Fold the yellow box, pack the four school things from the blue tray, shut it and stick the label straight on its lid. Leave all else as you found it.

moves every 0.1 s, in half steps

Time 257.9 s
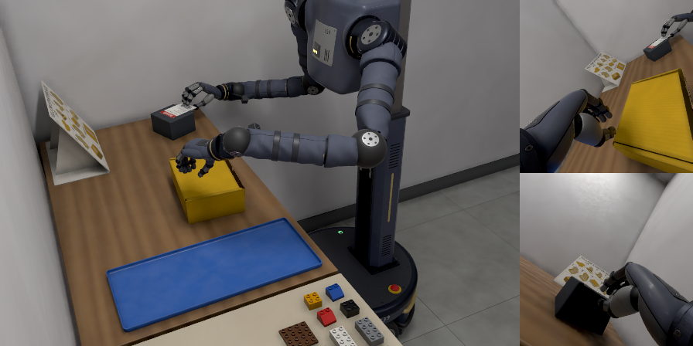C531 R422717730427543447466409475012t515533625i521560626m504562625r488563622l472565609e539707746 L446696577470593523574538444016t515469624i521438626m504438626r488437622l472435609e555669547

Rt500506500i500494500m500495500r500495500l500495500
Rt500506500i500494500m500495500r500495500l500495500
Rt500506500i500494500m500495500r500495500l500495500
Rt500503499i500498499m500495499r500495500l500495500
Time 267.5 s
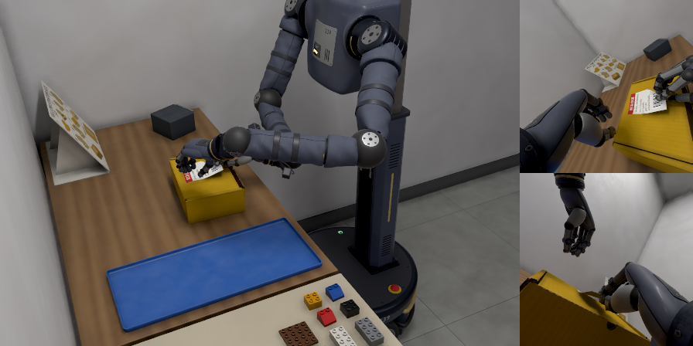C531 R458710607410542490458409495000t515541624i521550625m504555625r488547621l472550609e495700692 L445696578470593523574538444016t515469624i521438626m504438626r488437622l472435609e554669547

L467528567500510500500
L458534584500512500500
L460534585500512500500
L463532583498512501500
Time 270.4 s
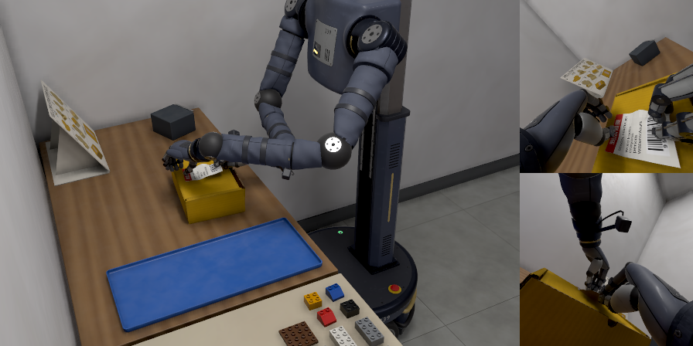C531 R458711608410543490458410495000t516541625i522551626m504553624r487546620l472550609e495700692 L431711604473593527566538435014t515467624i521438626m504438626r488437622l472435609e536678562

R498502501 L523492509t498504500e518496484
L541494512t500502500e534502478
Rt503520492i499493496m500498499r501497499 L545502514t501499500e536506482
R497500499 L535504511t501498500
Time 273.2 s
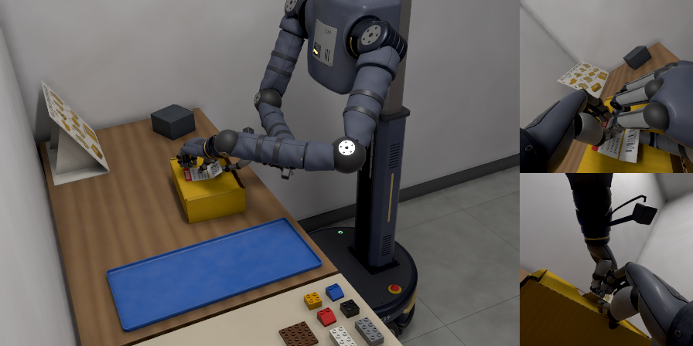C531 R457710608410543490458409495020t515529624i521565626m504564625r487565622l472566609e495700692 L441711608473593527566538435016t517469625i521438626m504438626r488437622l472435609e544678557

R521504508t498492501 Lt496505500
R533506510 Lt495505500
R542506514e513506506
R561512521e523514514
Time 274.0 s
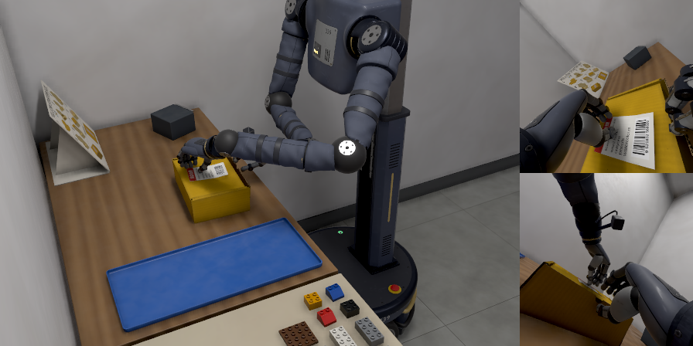C531 R474714615415551484450414489027t513522625i521565626m504564625r487565622l472566609e504707703 L441711608473593527565538435016t515469624i521438626m504438626r488437622l472435609e544678557

R505520518508476476500t502506500
R505522518507476477500t502506500
R503522519507476474500
R501526521509476473500
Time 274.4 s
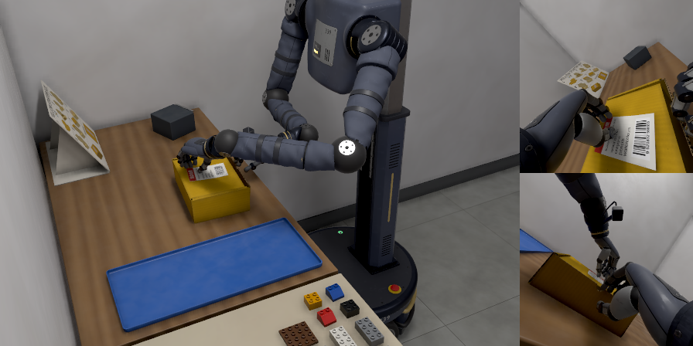C531 R476718618432567472439426472024t515529625i521565626m504572627r487565622l472566609e500707718 L442711608473593527565538435016t514469624i521438626m504438626r488437622l472435609e544678557

R497532521510478475500 Lt497504501
R486538516508484479500m500488498
R477544508506492484500m500483497 Lt499504501
R469548501507498488500m500478496
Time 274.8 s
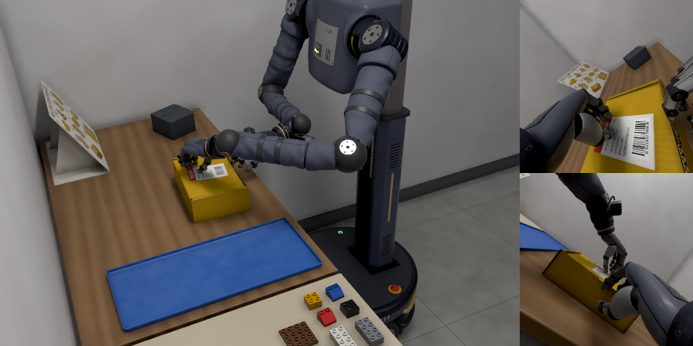C531 R476720620441573466437432464030t515529625i521565626m504583628r487565622l472566609e497706723 L442711608473593527565538435016t513469625i521438626m504438626r488437622l472435609e544678557

R467552497m500471495 Lt500504501
R468554499507502488500m500469495 Lt501504501
Rm500468495 Lt502504500
Rm500467494 Lt503503500
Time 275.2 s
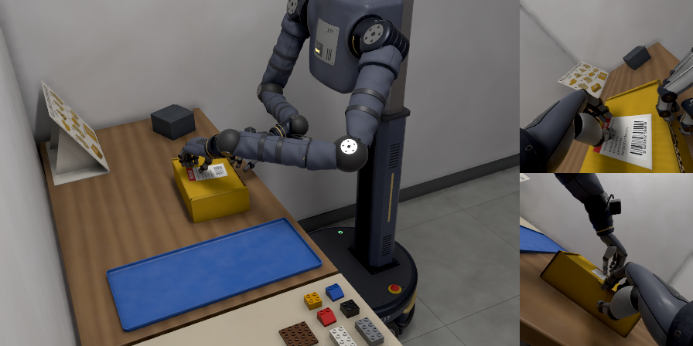C531 R474719619440571464438430464027t515529625i521565626m504579626r487565622l472566609e496705723 L442711608473593526565538434016t512469625i521438626m504438626r488437622l472435609e544679557

Rm501465493
Lt503503501
Rm501464492
Rm499464491 L491508496t503502501
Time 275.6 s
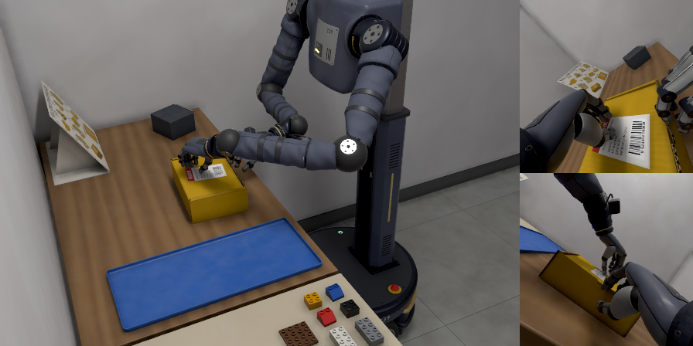C531 R473719619439571464438430465028t515529625i521565626m506579627r487565622l472566609e496705723 L442711608473593526565538434017t514470624i521438626m504438626r488437622l472435609e544679557

Rm499463490
hold
Rm504462489
hold
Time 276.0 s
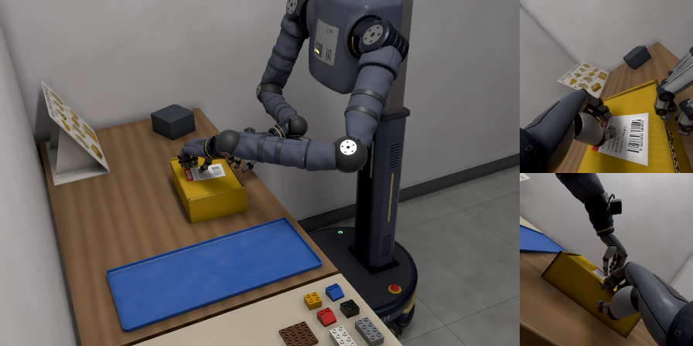C531 R473719618439571465439430464028t515529625i521565626m500579627r487565622l472566609e495705723 L442711608473593526565538435015t516469625i521438626m504438626r488437622l472435609e544679557

Rm505462489 Lt500503500
hold
hold
R502534499m497462488e497498499
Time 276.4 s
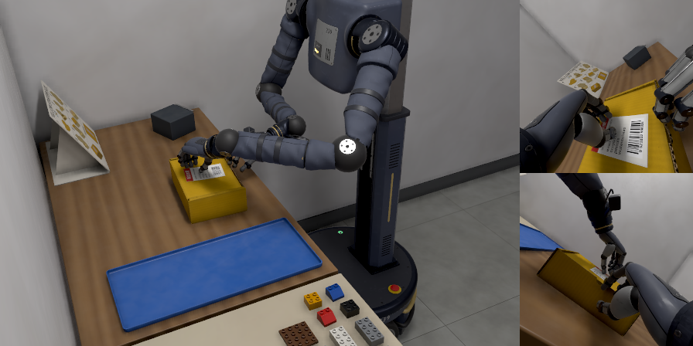C531 R471720620439572466438430465027t515529625i521565626m511579627r487565622l472566609e495705723 L442711608473593526565538434017t516470624i521438626m504438626r488437622l472435609e544679557

R510516496m494462488 Lt500501501
R512502497 L496508493t499501501
R519492500m494468487
R541492509 Lt496503501
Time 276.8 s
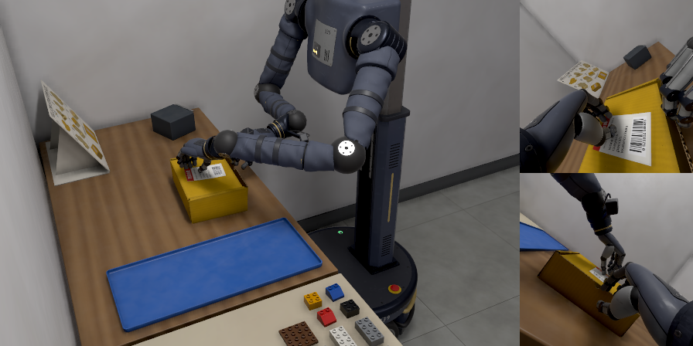C531 R473717620442575468435434463020t515529625i521563625m508567628r488563621l472566609e495705723 L441712607474593527566538435013t518467624i521438626m504438626r488437622l472435609e544678557

R556496517m498473485r500503501 Lt495505501
R544502512 L501506502t494506501
R518506505m503488491 Lt495506501
Rm502493495 L496508498t495506501
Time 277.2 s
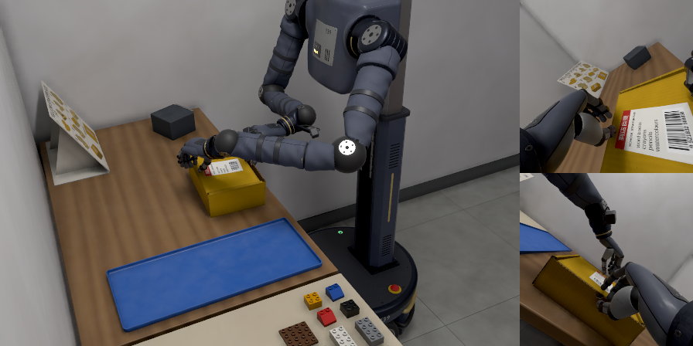C531 R481715622444576468434435462012t515529625i521565626m503548618r487565622l472566609e498706724 L441711608473593527566538435014t516467624i521438626m504438626r488437622l472435609e544678557

Rm502496497 Lt495506501
Rm501498499r500499500 Lt495507501
Rm501500500
Rm501503502 Lt495507501
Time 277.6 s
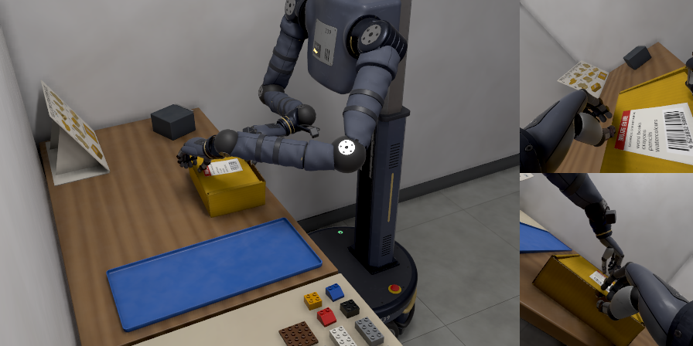C531 R481716622444576468434435462013t515529625i521565626m504550619r487565622l472566609e498706724 L441711608474593527566538435014t516467624i521438626m504438626r488437622l472435609e544678557

R501498497t500491500i500508500m501511503r500508500l501509500 Lt495508501
R501488497t500483500i500517500m501527505r500515500l500515500
R497480499t500476500i500524500m501534505r500522500l500521500
R497478499t500481500m500526504l501516499
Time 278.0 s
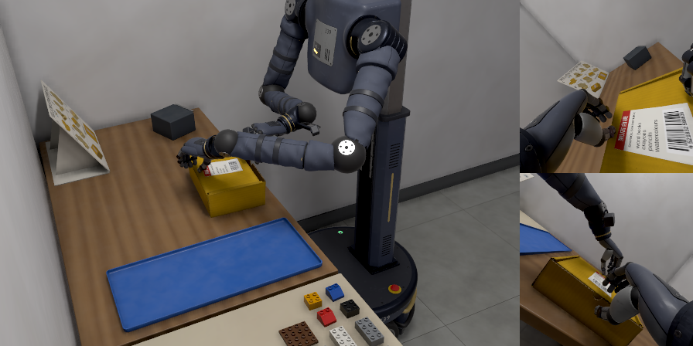C531 R481713623444577468434436462047t515515625i521580626m505574624r487579622l472581610e498706723 L441711608474593527566538435014t516467624i521438626m504438626r488437622l472435609e544678557

R492490498510502505500t500488499m499517501r500512499 Lt494509501
R486508497521504510500l501504498
R483522496525506513500e492498477
R484528494525506513500l499504499
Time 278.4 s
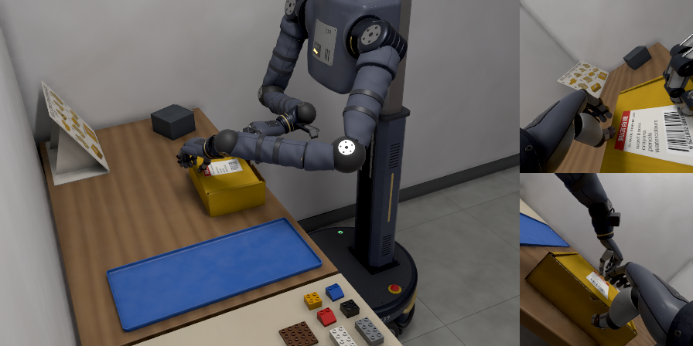C531 R479714623439576479437437456072t515503624i521590626m504590625r487590621l474589609e497706719 L441711608473593527566538435015t515468624i521438626m504438626r488437622l472435609e544678557

R490520495518504510500 Lt495509501
R496510498
hold
Lt496510502
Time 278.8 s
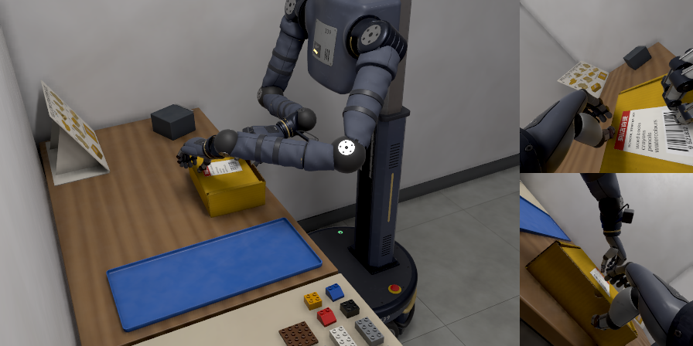C531 R478716622435575486439437452072t515503624i521590626m504590625r487591621l473592608e497706717 L441711608473593527565538435015t514468624i521438626m504438626r488437622l472435609e544678557

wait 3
R498502497
hold
hold
R499502498 Lt497510502
hold
R499504498
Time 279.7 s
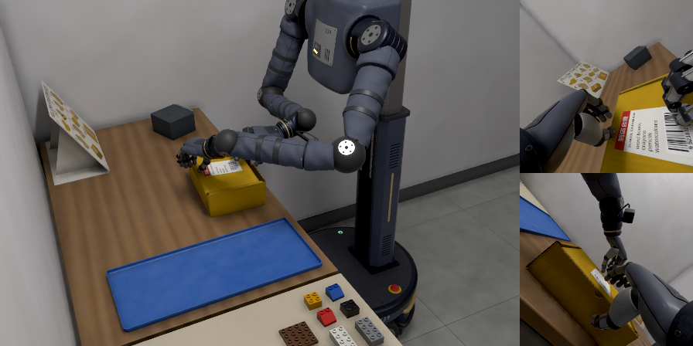C531 R478716622435575486439437452072t515503624i521590626m504590625r487591621l473592608e497706717 L441711608473593527565538435015t514468624i521438626m504438626r488437622l472435609e544678557

R497512499 Lt497510501
R497518499
R498518501
R500514500 Lt497510501
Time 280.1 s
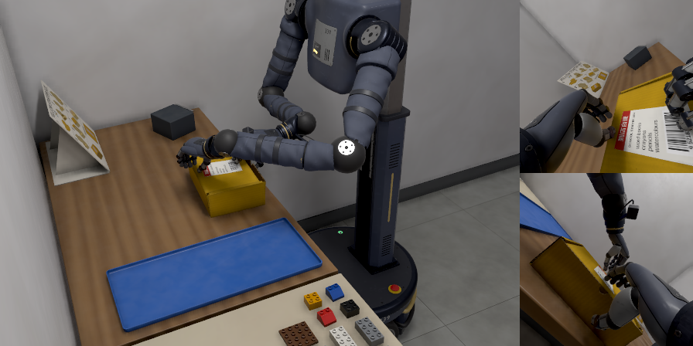C531 R477720622435575486439437452072t515503624i521590626m504590625r487591621l473592608e498706718 L441711608473593527565538435015t515468624i521438626m504438626r488437622l472435609e544678557

R499510498
R499506498 Lt498510502
hold
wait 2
R498502501
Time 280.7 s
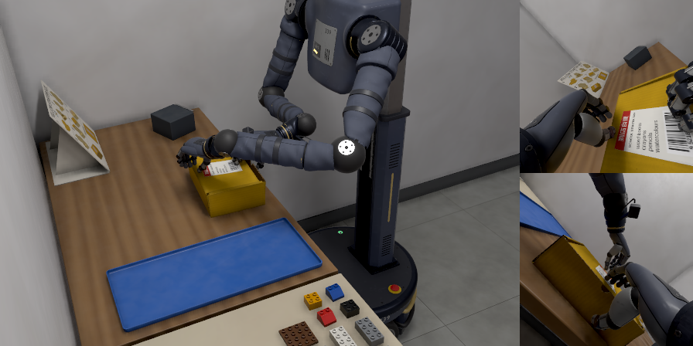C531 R477720622435574486439437452073t515503624i521591625m504590625r487591621l473592608e498706718 L441711608473593527565538435015t515468624i521438626m504438626r488437622l472435609e544678557

R498502504
R498502504
R497502502
R497502502i500498500
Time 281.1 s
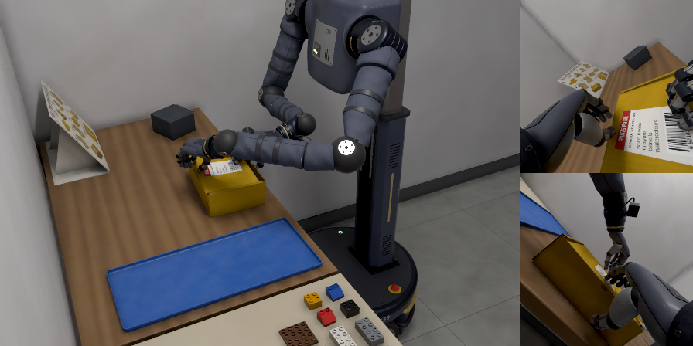C531 R477721623435574486439437452073t515503624i521591625m504590625r487591621l473592608e498706719 L441711608473593527565538435015t515468624i521438626m504438626r488437622l472435609e544678557

R496502505
Lt498511502
Lt498511501
hold
Ri499497500
hold
